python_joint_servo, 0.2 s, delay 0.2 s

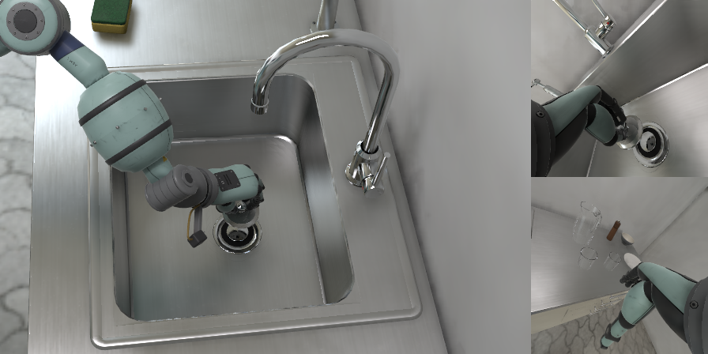R joints 121 14 -79 83 -98 99 -112, 542 7 1151, 0 0 -100, 100 0 0, 96, tips 15 -12 123, 21 106 124, 4 106 125, -13 107 122. L joints -48 124 18 87 63 -65 98, 545 623 829, -8 23 -97, -43 -89 -18, 12, tips 14 -33 124, 24 -61 126, 6 -60 125, -10 -43 56. Torso joints 256. Camera 945 22 2036, -28 47 -84, 79 61 8
right.servo_j([2.118, 0.248, -1.381, 1.446, -1.702, 1.719, -1.963])
right.gripper.move(0.096)
right.move_thumb(0.015, -0.012, 0.123)
right.move_index(0.021, 0.106, 0.124)
right.move_middle(0.004, 0.106, 0.125)
right.move_ring(-0.013, 0.107, 0.122)
left.servo_j([-0.839, 2.165, 0.321, 1.522, 1.104, -1.140, 1.717])
left.gripper.move(0.012)
left.move_thumb(0.014, -0.033, 0.124)
left.move_index(0.024, -0.061, 0.126)
left.move_middle(0.006, -0.060, 0.125)
left.move_ring(-0.010, -0.043, 0.056)
torso.move(0.256)

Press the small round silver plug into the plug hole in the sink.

left.servo_j([-0.855, 2.165, 0.326, 1.533, 1.099, -1.132, 1.738])
left.gripper.move(0.000)
left.move_thumb(0.015, -0.043, 0.121)
left.move_index(0.023, -0.055, 0.123)
left.move_middle(0.006, -0.056, 0.123)
left.move_ring(-0.010, -0.042, 0.056)
